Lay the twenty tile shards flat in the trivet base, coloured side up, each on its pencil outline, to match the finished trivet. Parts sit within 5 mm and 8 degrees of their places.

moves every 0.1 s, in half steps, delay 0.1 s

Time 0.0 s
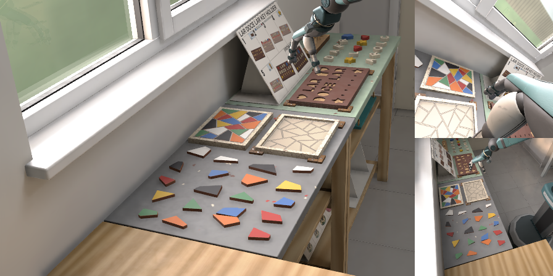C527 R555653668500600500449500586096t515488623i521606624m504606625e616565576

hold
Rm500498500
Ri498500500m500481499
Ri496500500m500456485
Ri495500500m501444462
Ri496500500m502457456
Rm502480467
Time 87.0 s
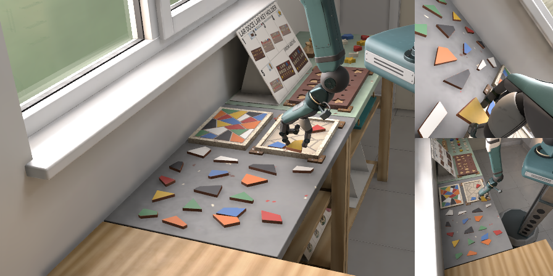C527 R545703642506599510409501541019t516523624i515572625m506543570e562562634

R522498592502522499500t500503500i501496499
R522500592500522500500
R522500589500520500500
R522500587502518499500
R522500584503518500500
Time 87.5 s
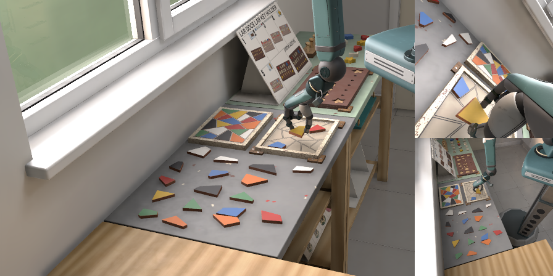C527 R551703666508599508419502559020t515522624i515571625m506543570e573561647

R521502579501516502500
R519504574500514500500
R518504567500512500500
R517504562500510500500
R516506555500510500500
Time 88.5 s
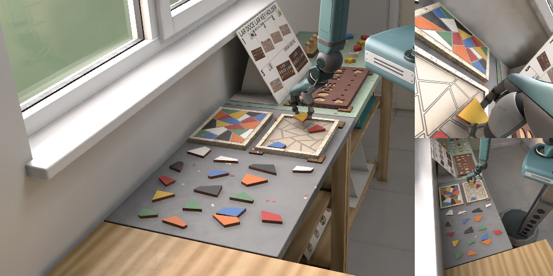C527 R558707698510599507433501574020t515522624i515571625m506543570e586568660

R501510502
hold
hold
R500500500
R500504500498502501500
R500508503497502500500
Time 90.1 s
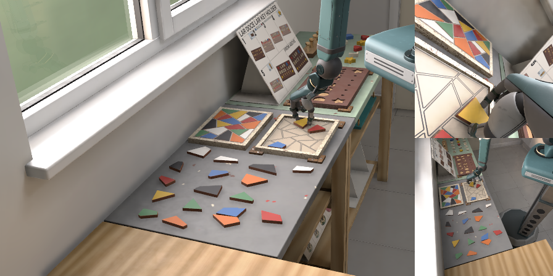C527 R558713699510599506434502575019t515523624i515571625m506543570e586573661

hold
R500500500
hold
hold
Rt501504499i500498500
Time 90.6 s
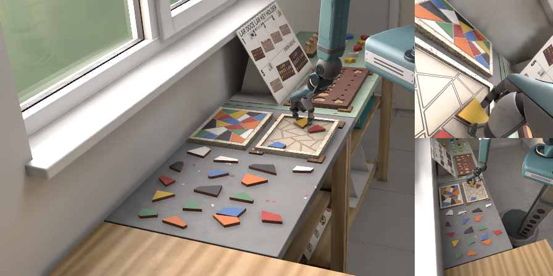C527 R558712699510599506434502575019t515523624i515571625m506543570e586573661

Rt501503500
Rt500501500i500499500
Rt500499500i500500499
Rt500498500i500501500
hold
R500496500
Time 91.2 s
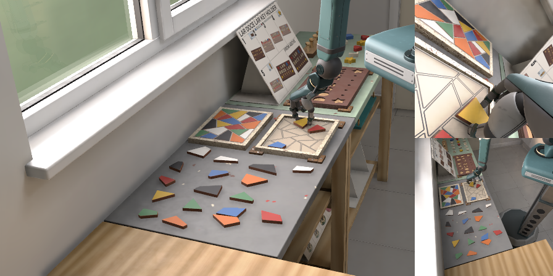C527 R558713699510599506434502575021t515522624i515572625m506543570e586573661

R500492500
R500486500t500499500m500500501
R500478500m500500503
R500474500
R502474499m500500503
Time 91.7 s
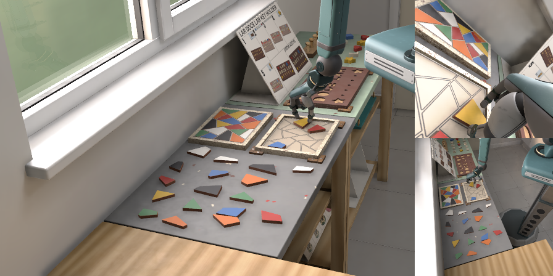C527 R558709699510599506434502575022t515521624i515573625m506543571e586570660

R500480500i500501500m500500502
R500488500
R500494500
hold
Rm500500501
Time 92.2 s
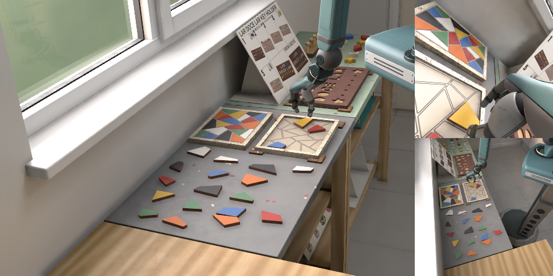C527 R558705699510599506434502575023t515520624i515574625m506543574e586566660

hold
Rt500497500i500502500
R499498490t500492500i500508500
R497496476500498500500t500492500
R493496458500494500500
R491496441498492501500
R490498424500490503500
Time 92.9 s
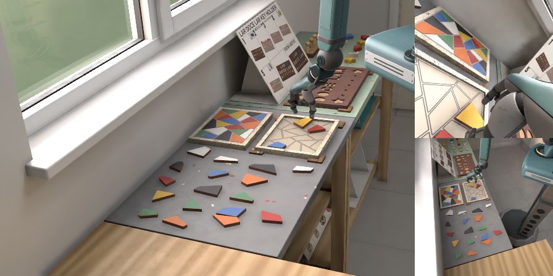C527 R558704694510599506432502574034t515513624i515581625m506543574e585565658

R489500411500488503500
R487500403498486501500
R484500402498484501500
R484500400498484501500
R486502398497482503500
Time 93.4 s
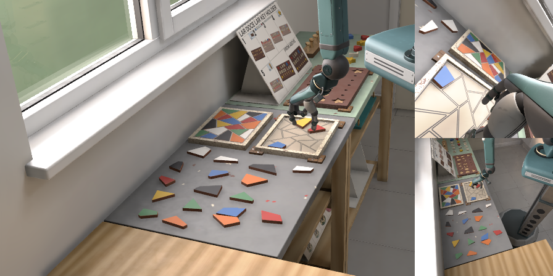C527 R555704671507600507424501565035t515512624i515582625m506543574e576563651

R485502397498480501500
R485504397498480501500
R486506398497478503500
R486506401497478503500
R486514411498478501500
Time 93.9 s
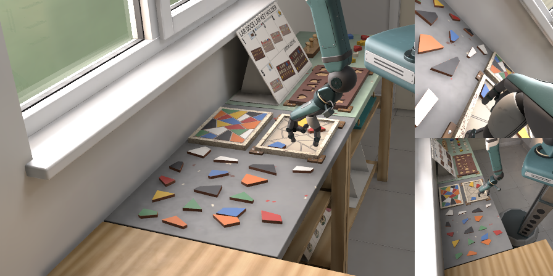C527 R551705643504600507413501550035t515512624i515582625m506543574e564565638

R488522425498482501500
R492528451498488501500
R496532474498494501500
R498524489
R499510496
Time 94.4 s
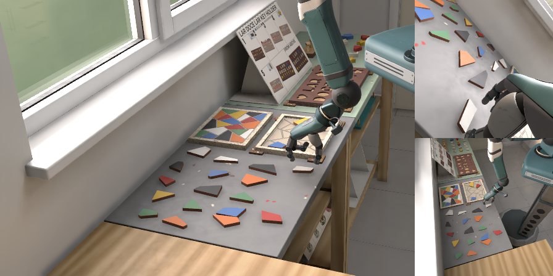C527 R549711627502600506407500537035t515512624i515582625m506543574e556573627

hold
hold
R500500500
R500504500
R497508500
R497508500
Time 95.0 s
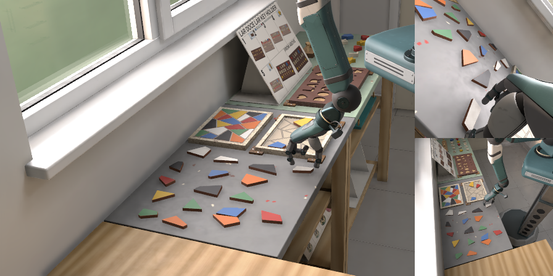C527 R549713627502600506407500537035t515512624i515582625m506543574e555575627

R500508500
R502506499
R500504500
R500504500
R500504500
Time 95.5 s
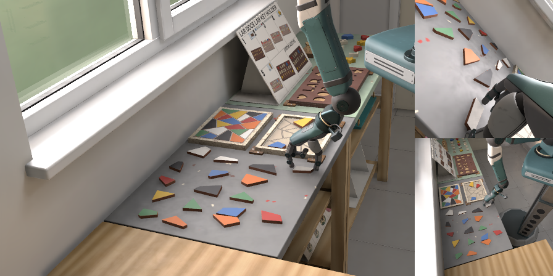C527 R548714627502600506407500537035t515512624i515582625m506543574e555577627

R500504500
hold
R500502500
R500500500
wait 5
Rt500507500i500495500
hold
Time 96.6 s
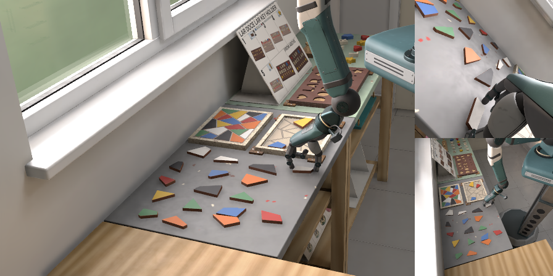C527 R548715627502600506407500537035t515512624i515582625m506543574e555577627

Ri500495500
Rt500501500i500499500
Rt500503500i500497500m500500498
Rm500500497
Ri500496500
Rt500504500m500500497
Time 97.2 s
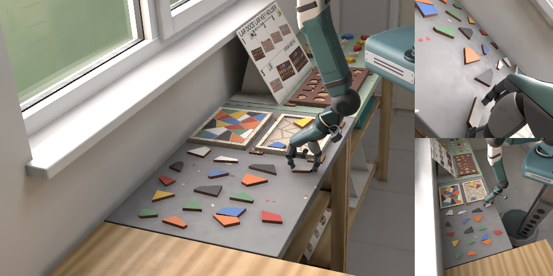C527 R548715627502600506407500537029t515516625i515578625m506543572e555577627

hold
hold
Rt500504499m500500499
hold
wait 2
R501500502496506501500
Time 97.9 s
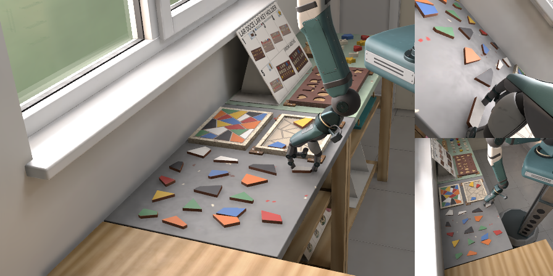C527 R548715627502600506407500537029t515516624i515578626m506543570e555577627

R501500502493512504500
R503500503488518505500
R503500503487522506500
R503500503485524507500
R503500503485526510500
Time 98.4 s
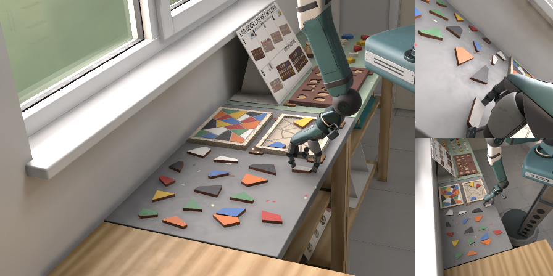C527 R549715627498600496414500550029t515517624i515578626m506543570e555578628

R503500503485528510500
R504500505485526510500
R504500505485526513500
R504502502486526515500
R504502502486526515500
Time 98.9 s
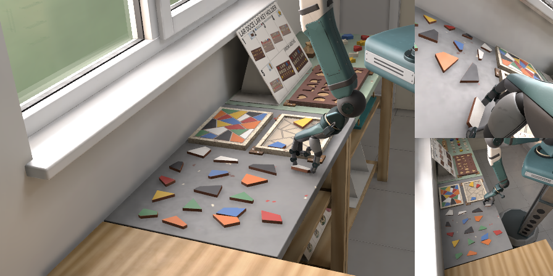C527 R549715627484598484429500571029t515517624i515578626m506543570e556580630

R504500502486526515500
R504502502488524516500
R504502502487524519500
R506502500487524519500
R507502502489522520500
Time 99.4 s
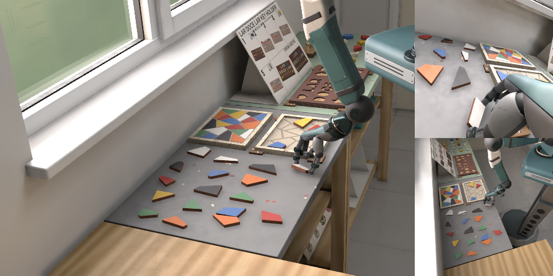C527 R549715627465591478448500585029t515517624i515578626m506543570e557586632

R506502500489522520500
R504502502489520520500
R503504500492516518500
R503502500495510515500
hold
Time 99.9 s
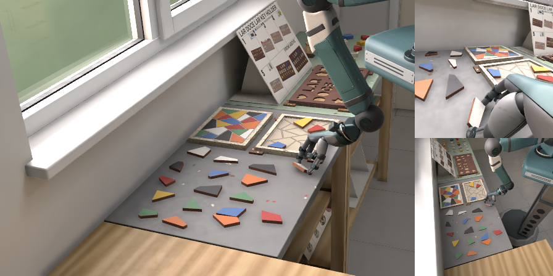C527 R549715627446581478463501593029t515517624i515578626m506543570e558594632

R503502500500502503500
hold
R500500500
Rt500502500
Rt500501500i500499500
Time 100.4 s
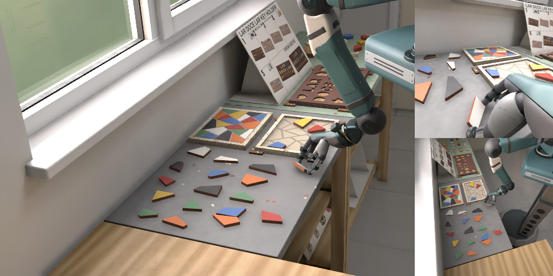C527 R550715627443579478465501594029t515517624i515578626m506543570e558596632

Rt500499500i500501500
Rt500497500i500504500
Rt500495500i500505500
hold
Ri500502500m500500502
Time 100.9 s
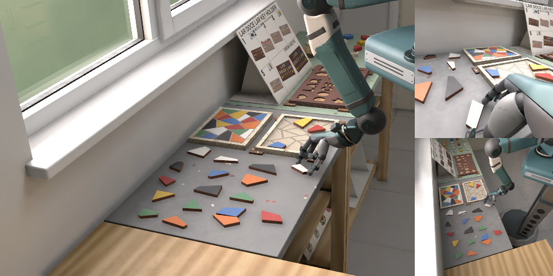C527 R550715627443579478465501594034t515513624i515582626m506543570e558596632

Rm500500503
R500498500t500499500m500500504
R500494500
R500488500
R500486500500498497500
R500486500502496493500t500506500i500495500m500500501
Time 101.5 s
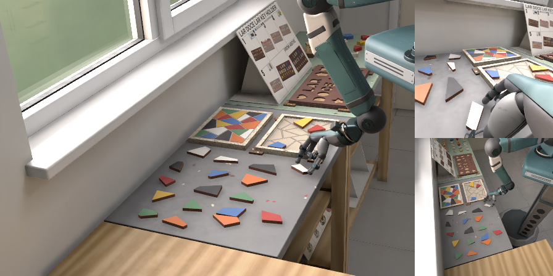C527 R549714627443579478465501594037t515511624i515583626m506543574e558595633

R498490501505492490500t500512500i500489500
R497496500507488486500i500489500
R494496500508484482500t500501500i500498500
R493496501511480480500t501509499i502489498m500500498
R493496501513476478500t500502500i500495500m500501500
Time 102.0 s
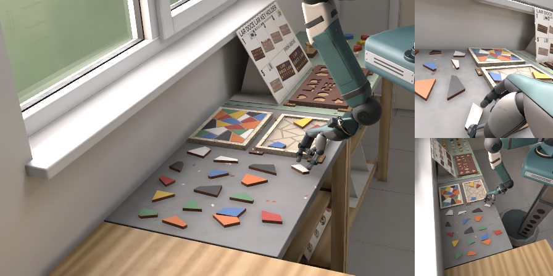C527 R549712627454586478457500590022t515521624i515573626m506543574e558588632

R494498500513474478500
R494498500514472480500t500504499i500496499m500500501
R492496499514472480500t501518495i502482494m500500497
R493496498516472481500t500501500i500501500m500499500
R494498500515472484500m500500501
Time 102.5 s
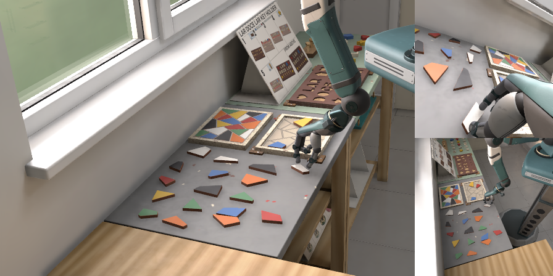C527 R548712628478596482436500577009t516529623i516563624m506544574e557579631

R494498500517470486500
R495498497517470486500
R495498497516470488500
R495498497518470490500
R495500497518470490500
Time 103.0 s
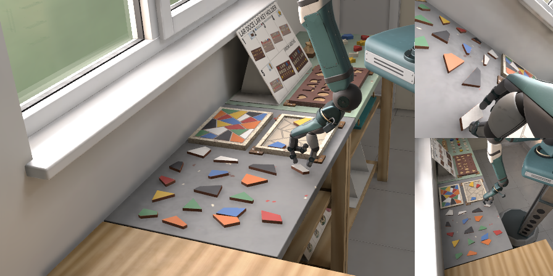C527 R547711628495600493417499556015t515526624i515568625m507544575e556574629

R495500497518470490500
R496500495518470490500
R497500497518470490500
R497500497518470493500
R497500497519470494500
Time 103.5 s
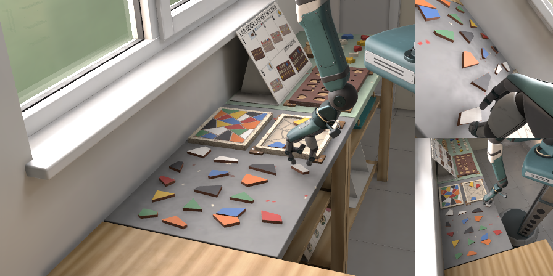C527 R547711628504599511404501530015t515525624i515569625m507544575e555573626

R497500497519470494500
R497502497520470496500
R499502496521472497500
R499502496523472499500
R502502496523472499500
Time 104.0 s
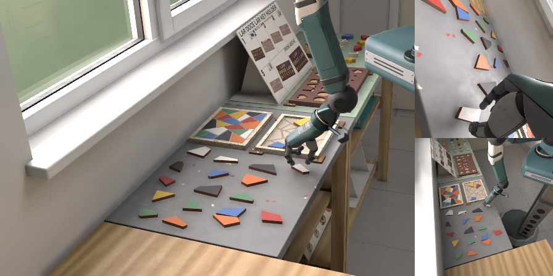C527 R546711628503595531400502502015t515525624i515569625m507544575e554574624

R502502496523472502500
R500504497524474503500
R500504497524476503500
R500502497522478504500
R502502496520482504500
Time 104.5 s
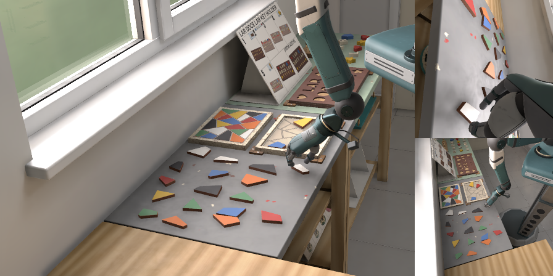C527 R546712627491586550403504477015t515525624i515569625m507544575e552580621

R502502499511490504500
hold
hold
hold
R500502497500498500500
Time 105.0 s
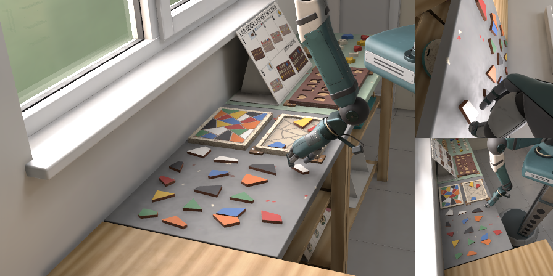C527 R546712627485581557405504470015t515525624i515569625m507544575e552583620

R502504493503496500500
R503506492504494502500
R503508495504496502500
R503508497
R502506499
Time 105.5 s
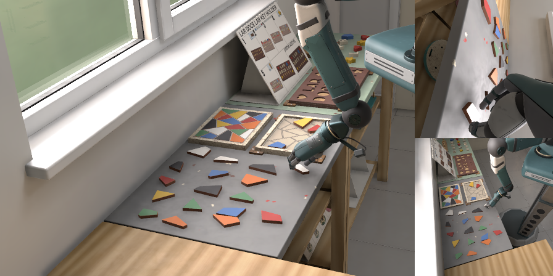C527 R546714626482579559406504466015t515525624i515569625m507544575e551586619

R500506500
R500506500
R500504500
R500502500
R500502500
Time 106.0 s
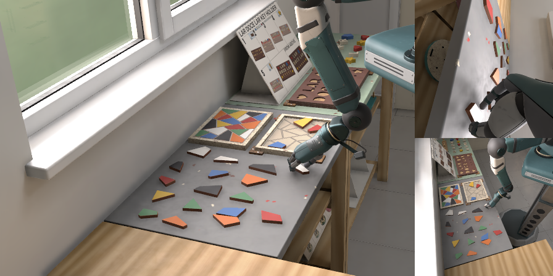C527 R546715626482579559406504466015t515525624i515569625m507544575e551587619

R500502500
R502502499
R502502499t500503500i500497500
R500500500t500504500i500495500
hold
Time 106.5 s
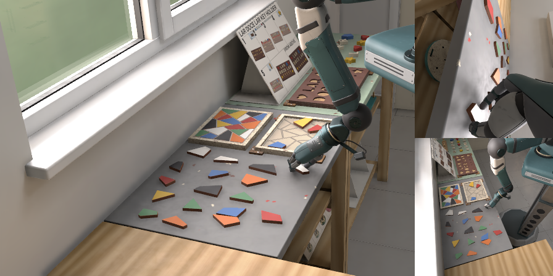C527 R546715626482579559406504466014t515527624i515568626m507544575e551588619

Rt500504500i500494500
Rt500499500i500499500
Rt500502500i500496499m500500498
Rm500500497
Rt500504499i500496499
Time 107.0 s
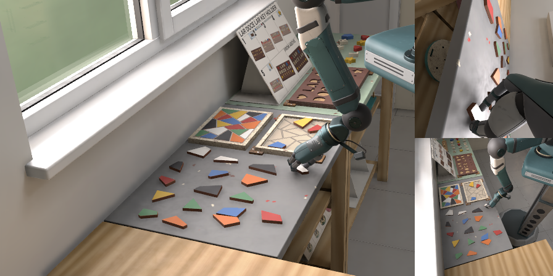C527 R546715626482579559406504466011t515528624i515564626m507544574e551588619

Rt500504499m500500497
hold
Rm500500498
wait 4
R500498500496504498500
R498498501490508498500
R497498503486514496500
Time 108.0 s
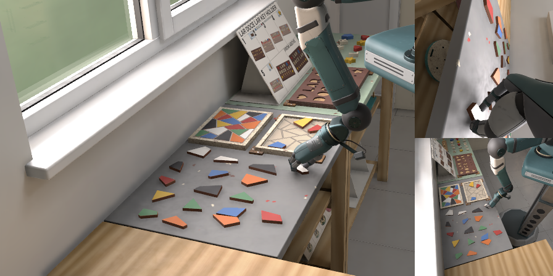C527 R546715626483580558406504467010t515529624i515564626m507544570e551587619

R498498504482516494500
R498498504480520496500
R497498503479522497500
R497498503479522497500
R498498504480522496500
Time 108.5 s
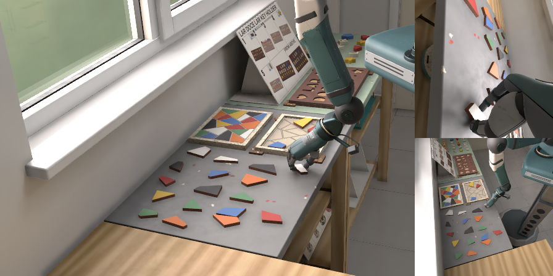C527 R546715626494589545402503482010t515529624i515564626m507544570e552581621

R498498504480522499500
R498498504482524500500
R498498504482524500500
R498500504482524500500
R500500503483524502500
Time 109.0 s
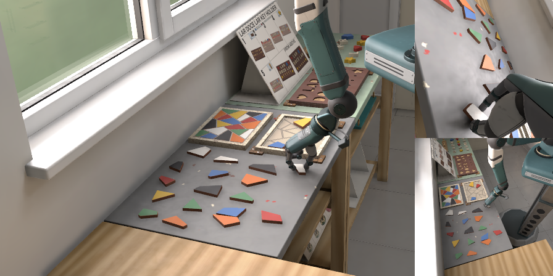C527 R545715627504596528400503504010t515529624i515564626m507544570e553577623

R500500503484524503500
R500500503484524503500
R501500504487522503500
R501500504490518504500
R501502502491512502500
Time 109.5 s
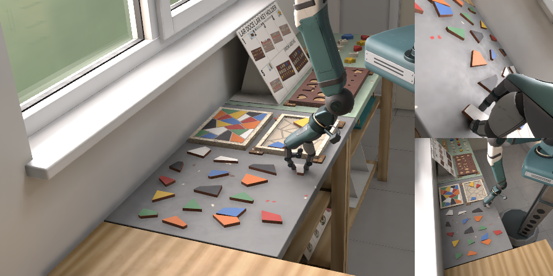C527 R545715627506599512403502525010t515529624i515564626m507544570e554576625

R500502500496506501500
hold
hold
R500500500500502500500
R500500500498502501500
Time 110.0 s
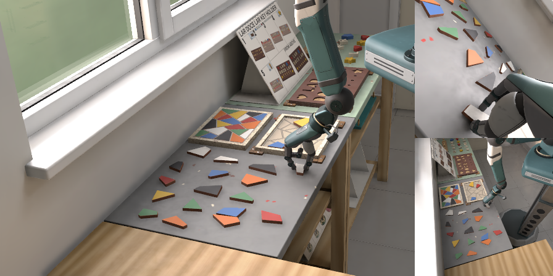C527 R545715627505600508405502531010t514529624i515564625m507544570e554576625

R501502502498502501500
hold
R500500500
R500498500t502503499
R500496500
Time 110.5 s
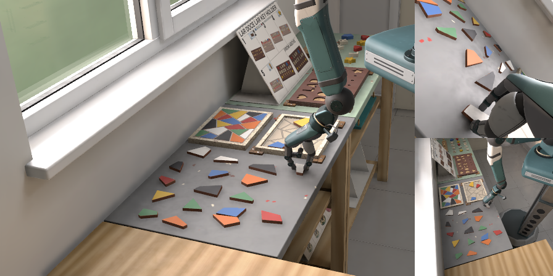C527 R545715627504600507405502533010t514529624i515564625m507544570e554576626

R500492500
R501486502
R501482502500502500500
R501476502
R501470504500502500500
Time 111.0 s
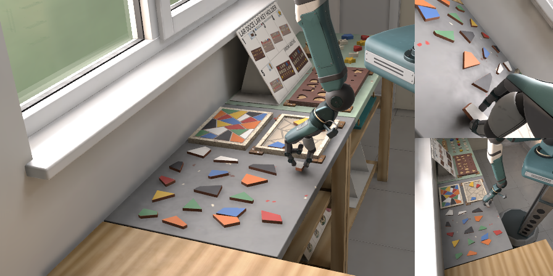C527 R546712627504600507406502533010t516529624i515564625m507544570e555573626

R506468516500506500500
R506470529500508500500
R510478542500512500500
R513484552500516500500
R517488559500518500500
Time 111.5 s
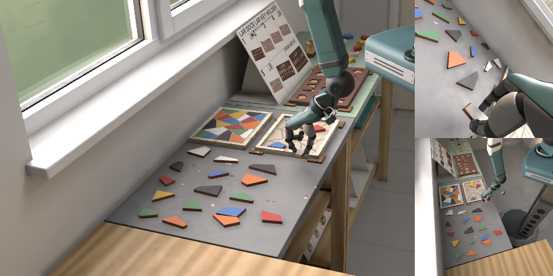C527 R547704634505600506409502540010t516529624i515564625m507544570e558565630

R518492567502518499500
R519494574502520499500t499504500
R521496579500520500500
R522498584500522500500
R524498585500520500500
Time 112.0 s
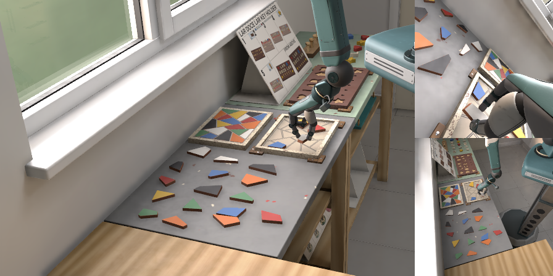C527 R552703653506600505418502557010t515529624i515564625m507544570e567562641

R525498584502520499500
R523500581502518499500i500497499m500500499
R521502577500516500500
R496500480500496500500t500503501i500497501m499500505
Ri500498501
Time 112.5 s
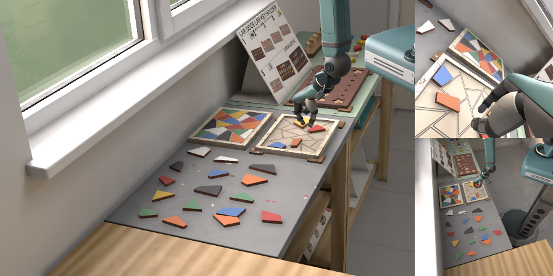C527 R557703672507600504428502569004t515533624i516560624m507544569e578561652

Rt500504501i500497501
Rt500506500i501495500
Rt500506500i501495500
Ri501495499
Rt499495501i499508502
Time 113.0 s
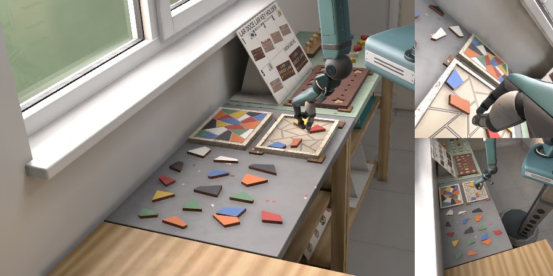C527 R556702666507600504424502565000t515539625i517554626m506544574e575561649

Rt499480503i498523503
Rt500462501i498538501
Rt501455497i499538497
Rt501467496
Rt500480496i501518496
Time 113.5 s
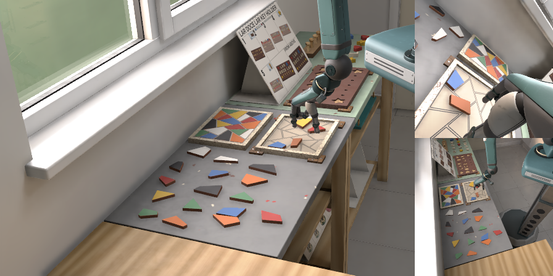C527 R555702666507600504424502565052t515501626i515593627m506544574e575561649

Ri501508498
Ri501505499
hold
hold
hold
R496502498502496499500t500510501i500485501
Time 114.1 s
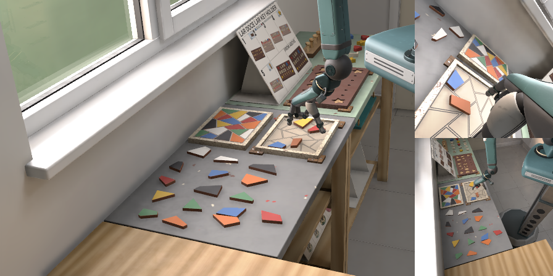C527 R555702666507600504424502565071t515488623i516605624m506544574e575561649

R492508497505490496500t500511501i500483499
R488512495509484495500t500513500i500485496
R483514496510480494500t500510496i500487484
R482514494510478494500t500512490i500489484
R481516493510478494500t501513484i501490488
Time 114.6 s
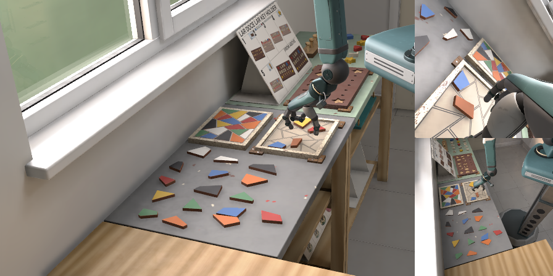C527 R552705665510599512416502555043t515504623i516581616m506544574e573564648

R479516491510478494500t501510486i501495496
R481516493510480494500t501511491
R485514495509484495500t499502499i500497499
R489508496506488498500t499508499i501490497m501500497
R495504497503494497500t500502498i500498499m501500500
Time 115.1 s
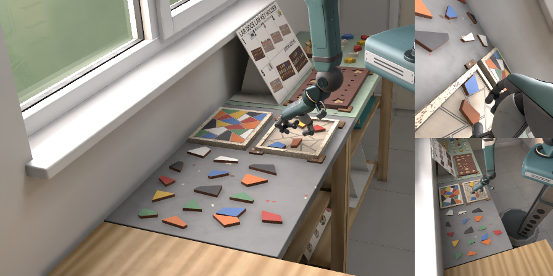C527 R548709664512597523408503539025t516518608i517573607m506544574e569568646

Rt501510496i501493498m500500498
Rt501501499i499503502m500500501
Rt500502500i500497500m500500499
R500500500t500497501i499504501m500500501
R500504503501500502500i500502501m500500501
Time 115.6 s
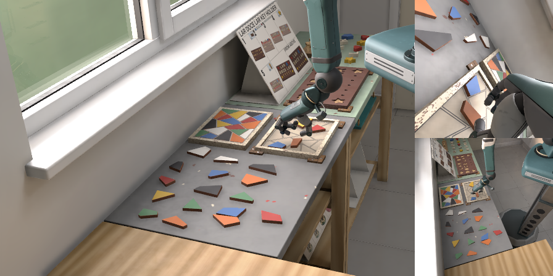C527 R547709664513596523407503537017t517524606i517569607m506544573e569569645

R501508504503500503500
R502508506504500502500
R504508507
R502510506501500502500
R501512502501500502500
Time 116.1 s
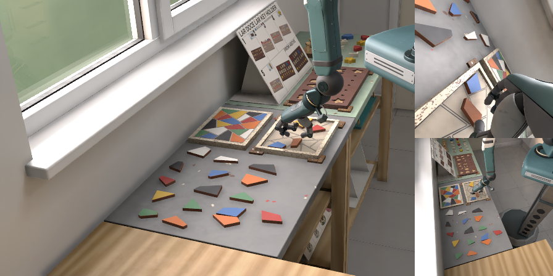C527 R548712665511596526407501537020t517523606i517571608m506544574e569571646

R500512500
R500510500
R500510500
R501512502
R500512500
